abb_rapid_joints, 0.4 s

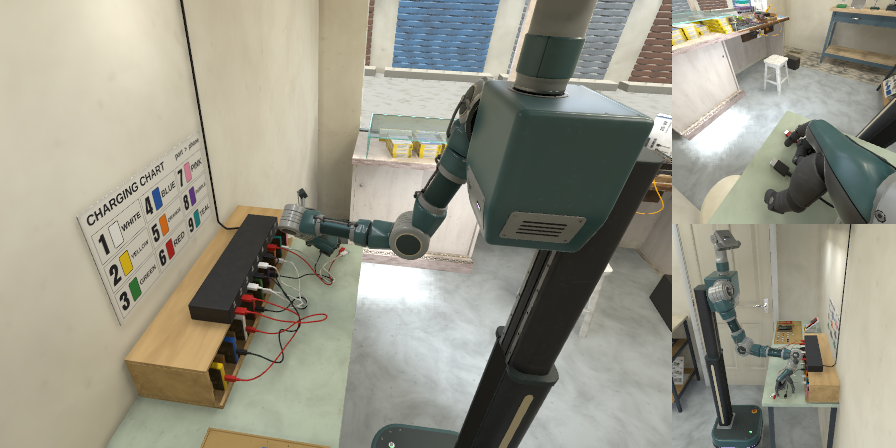R joints 16 3 11 73 -38 -108 166, 421 -379 26, 18 -51 -84, -98 -16 -12, 47, tips 15 4 123, 15 89 124, 6 43 74, -10 40 66, -22 39 59. Torso joints 904. Base. Camera 286 590 731, 8 -84 -54, -99 -12 3
MoveAbsJ [15.6,2.7,11.2,72.9,-38.2,-108.4,165.9], vmax, fine, tool0;
g_MoveTo 47.3;
Set_thumb [14.8,4.1,122.9];
Set_index [14.6,89.5,124.2];
Set_middle [6.5,43.4,74.5];
Set_ring [-10.0,40.3,65.9];
Set_little [-21.8,39.4,59.5];
Set_torso [904.5];
Set_base [0.0,0.0,0.0];

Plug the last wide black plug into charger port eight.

MoveAbsJ [16.3,2.9,11.5,70.2,-38.3,-107.9,166.5], vmax, fine, tool0;
g_MoveTo 43.0;
Set_thumb [14.8,7.6,118.9];
Set_index [14.6,84.0,115.7];
Set_middle [5.7,43.6,74.2];
Set_ring [-10.1,40.0,65.6];
Set_little [-21.6,39.4,59.6];
Set_base [0.2,0.1,0.0];
